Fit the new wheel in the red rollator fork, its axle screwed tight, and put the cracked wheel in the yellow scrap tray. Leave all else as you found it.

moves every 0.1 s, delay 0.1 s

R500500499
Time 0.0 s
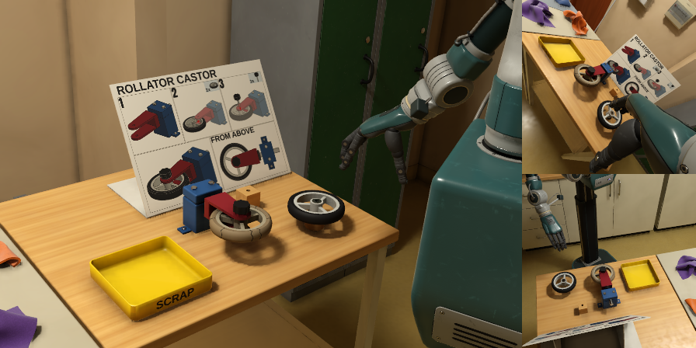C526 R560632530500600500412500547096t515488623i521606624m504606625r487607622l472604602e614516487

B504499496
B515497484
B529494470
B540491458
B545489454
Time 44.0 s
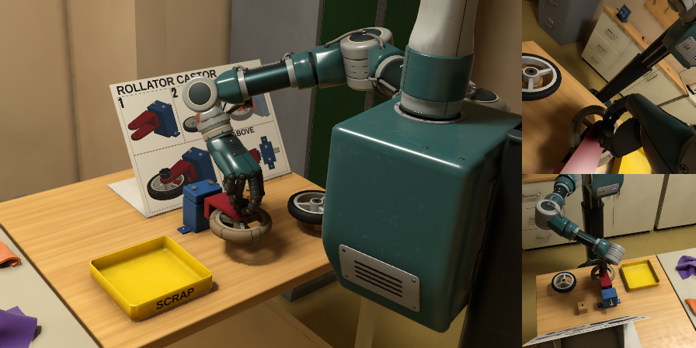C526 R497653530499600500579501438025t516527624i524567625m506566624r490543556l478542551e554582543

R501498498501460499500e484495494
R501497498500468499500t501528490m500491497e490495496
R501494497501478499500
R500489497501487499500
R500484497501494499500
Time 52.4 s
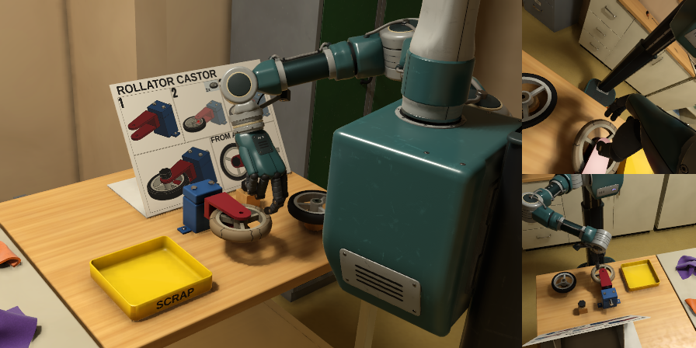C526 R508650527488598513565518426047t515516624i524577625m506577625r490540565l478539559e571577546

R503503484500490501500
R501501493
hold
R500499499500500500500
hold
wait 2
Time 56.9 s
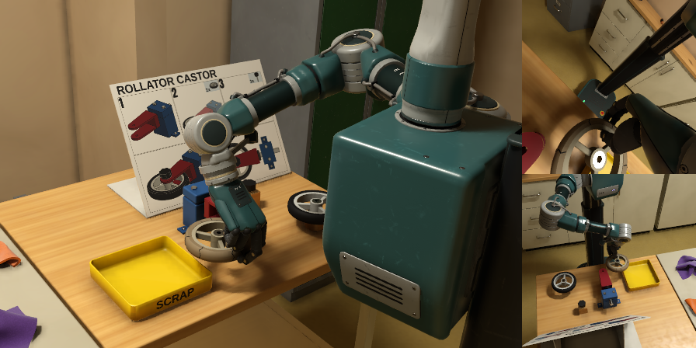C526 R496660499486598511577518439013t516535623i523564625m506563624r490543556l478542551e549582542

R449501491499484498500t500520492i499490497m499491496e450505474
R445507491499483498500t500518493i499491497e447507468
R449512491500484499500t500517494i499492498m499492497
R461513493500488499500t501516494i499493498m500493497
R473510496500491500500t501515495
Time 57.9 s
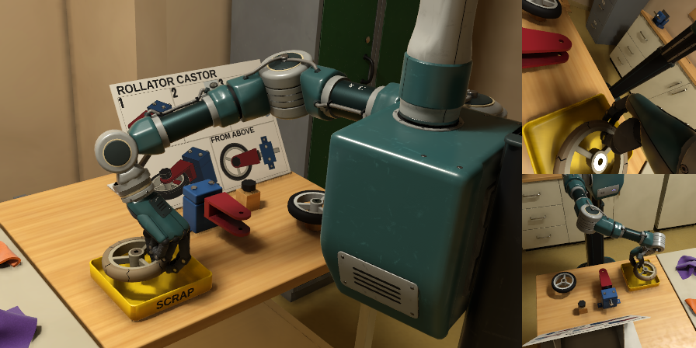C526 R464666496487599504593513467015t515533624i524563625m506563624r490543556l478542551e517589522

Rt502515495
hold
hold
R504506502500500503500
R506513505500500506500
R506518505500500505500
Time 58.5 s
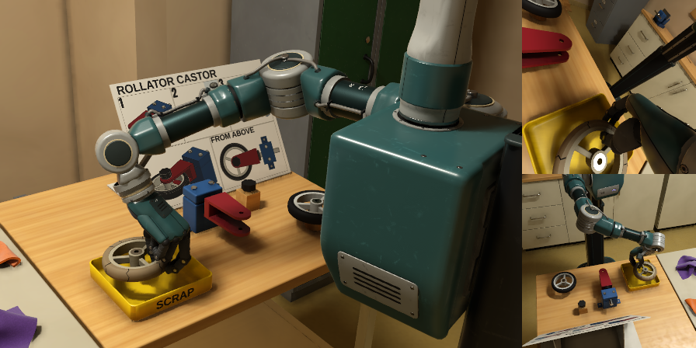C526 R464667496486599504593515467015t515533624i524563625m506563624r490543556l478542551e518589523

R502518501e501508500
R500516499e496507496
R499510498
R501505499
hold
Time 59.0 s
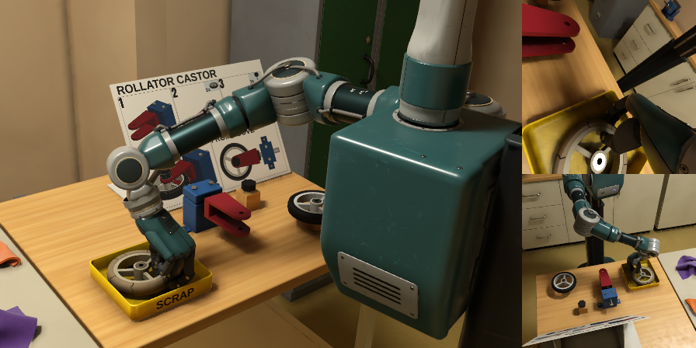C526 R465676498482598504592519467015t515533624i524563625m506563624r490543556l478542551e520593524

hold
hold
Rt501511497i499496499m500496499
Rt500504499i500499500m500499500
Rt500499500i500501500m500501500
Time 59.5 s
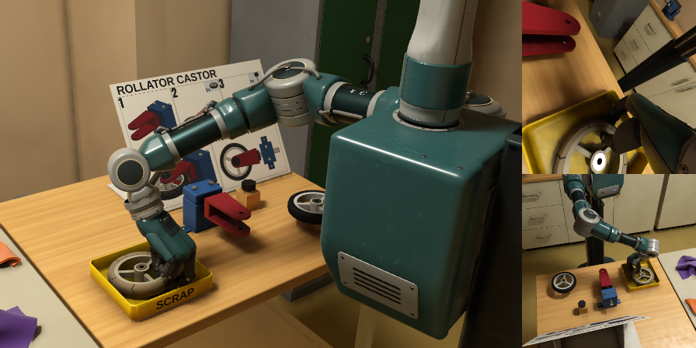C526 R465676498482598504592519467015t515533624i523563625m506563624r490543556l478542551e520593524

R501497499t500499500i500501500m500501500
R501491499t500498500i500502500m500502500
R502482499t500498500i500503500m500503500
R503473500t500497500i500504500m500504500
R506468502500503500500t500495500m500502500r500499502l500499501
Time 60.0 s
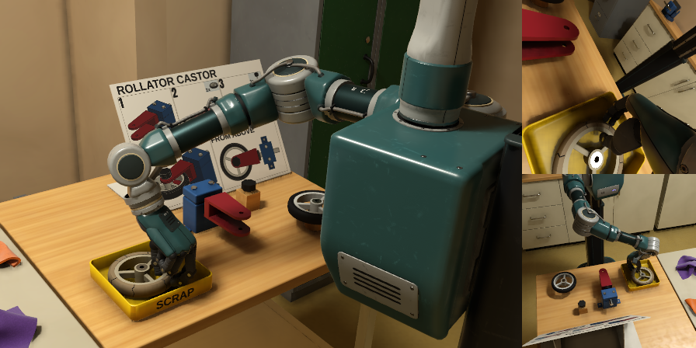C526 R466673498481598504592519467021t515530624i523566625m506566625r490543556l478542551e521591525

R515470511500511500500m500502500r500498503l501498503e519481517
R527475521501520500500t500497500r500497504l501498505
R536479528501526500500r500499506l500499503
R540482529500528499500t500499500r500500504e551489529
R542483530500529499500r500500504l500500502e555489526
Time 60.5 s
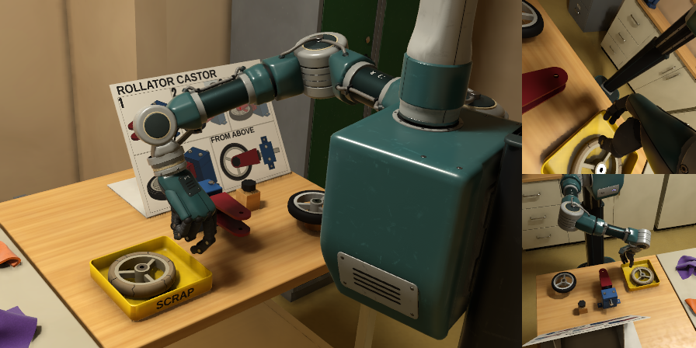C526 R476658506483598510581520445028t515525624i523569625m506569625r490540561l479540555e535583536

R543483529500530500500e561491523
R544485530500530500500r500500502e564493518
R544489531500531499500r500500502l500500502e565497513
R543493532500531499500e563499507
R542498532500531499500
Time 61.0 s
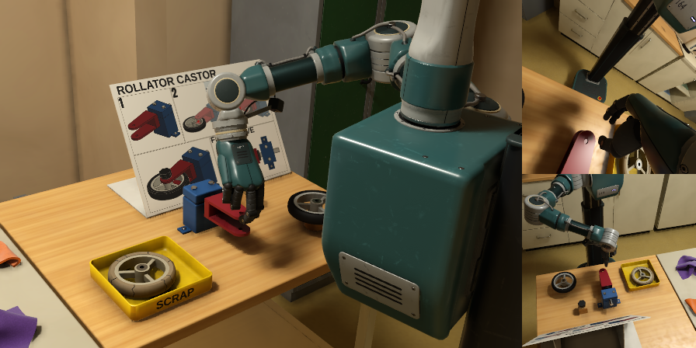C526 R501651522491598517540520410029t515525624i523569625m506569625r490541565l478539557e568578545

R542504532500530499500l501500501
R541508533500530499500
R540515532500528499500
R537518529500526500500e543508490
R529517523501520500500
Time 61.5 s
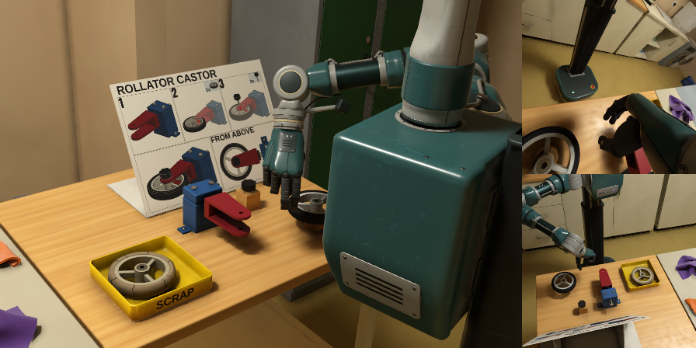C526 R524654539502598519486519403029t515525624i523569625m506569625r490540566l479539559e599582543

R519513516501514500500
R509507507500507499500
R503502502
hold
R500499498501500500500
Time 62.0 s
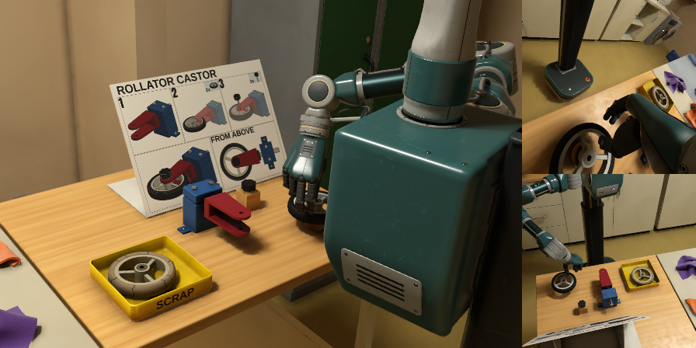C526 R533659547507598517465519408029t515525624i523569625m506569625r490540566l479539559e609584540

hold
hold
hold
R500505500
R499511501
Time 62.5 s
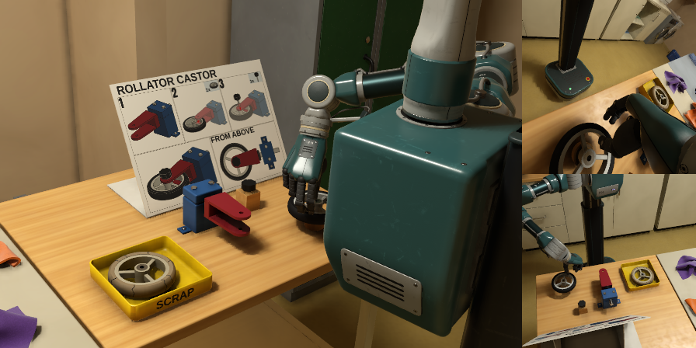C526 R533659547507598518465519408029t515525624i523569625m506569625r490540566l479539559e609584540

R499514501
R499514500500500501500
R501513499
R501511498500500500500
R501506498
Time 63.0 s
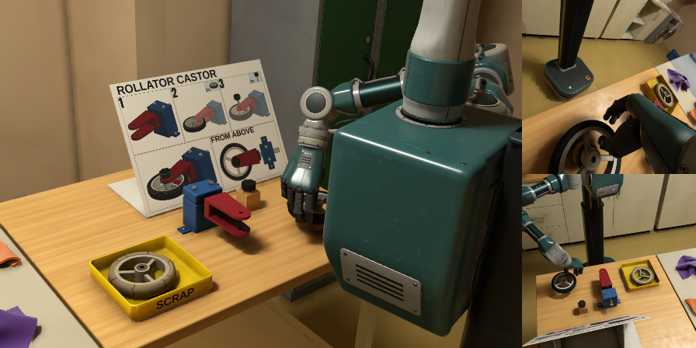C526 R533666548506598518465519408029t515525624i523569625m506569625r490540566l479539559e607585540

hold
hold
R500499499
Rt500502500i500497500m500498500
R499500498t500504500i500495500m500496500
Rt500504500
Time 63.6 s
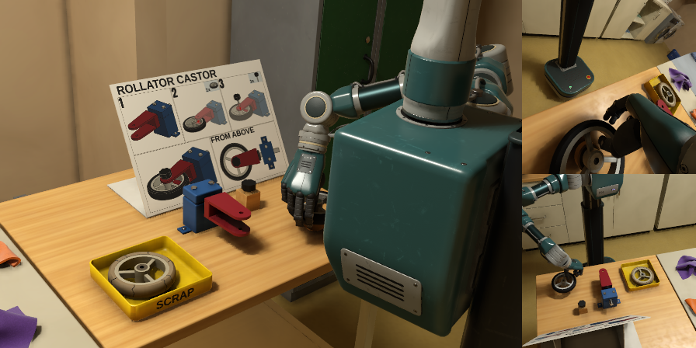C526 R533668548507598518465519408027t515526624i523568625m506568625r490540566l479539559e606585540

Rt500504500i500495500m500496500
Rt500504500i500495500m500496500
Rt500499500m500496500
R499498499t500504499i500498499m500499500
R499493499t502524492i498490496m499491496r500500498l500500499
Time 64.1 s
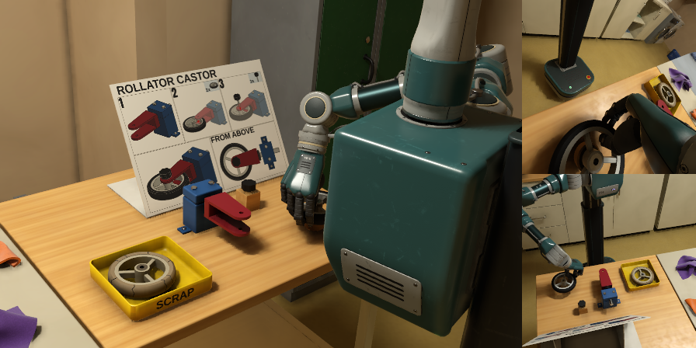C526 R533668547507598518465519408018t515528624i524561626m506562625r490540566l479539559e606585541

R499487499t505541480i497481492m499483491r500500497l500500497
R500483498t507547472i496477489m499479488
R500483498t507545474m499481490r500500497
R501489498t506543476m499479490r500500497l501501498
R500495499t505538480i490481492m502481490l501501498
